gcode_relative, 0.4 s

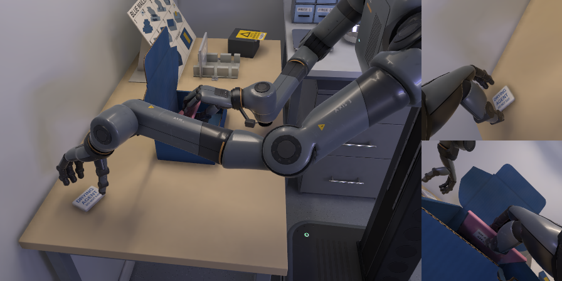R 573 1 78, 71 1 -70, 70 8 71, 5, tips 17 33 124, 24 55 125, 6 54 124, -13 51 121. L 761 290 65, 9 19 -98, -92 39 -2, 69, tips 16 -4 123, 27 -89 125, 6 -89 125, -16 -89 121. Base. Camera 348 865 699, 14 -76 -63, -99 -16 -3

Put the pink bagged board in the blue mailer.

T1 G91 G1 X-2.5 Y-1.0 Z-11.9 A1.8 B6.3 C1.1 S10.2
T1 M100 (thumb) -1.0 -9.7 1.6
T1 M100 (index) 0.1 6.8 1.4
T1 M100 (middle) 0.0 5.0 0.2
T1 M100 (ring) -0.1 5.0 0.2
